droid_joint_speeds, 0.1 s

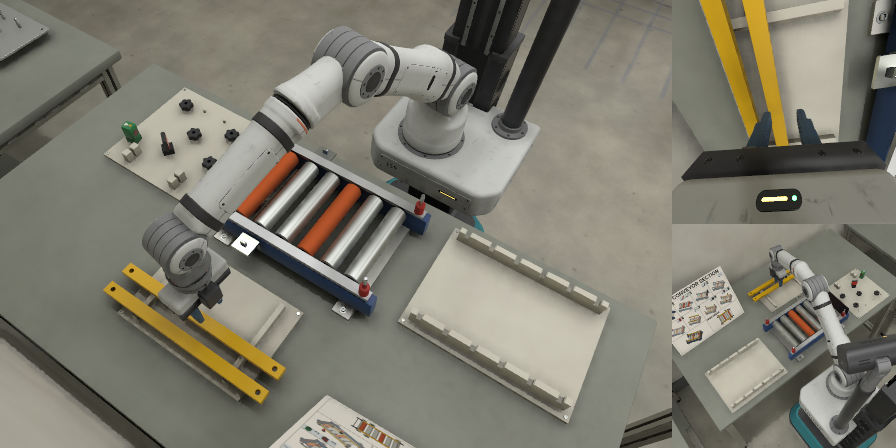R joints 9 49 62 0 69 83, 736 -108 896, 0 0 -100, -100 4 0, 36. Torso joints 416. Base. Camera 911 269 1722, -46 -29 -84, -56 83 2

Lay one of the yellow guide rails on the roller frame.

[0.04, 0.12, -0.24, 0.00, 0.11, -0.15, 0.68, 0.000, 0.000, 0.000, 0.00]
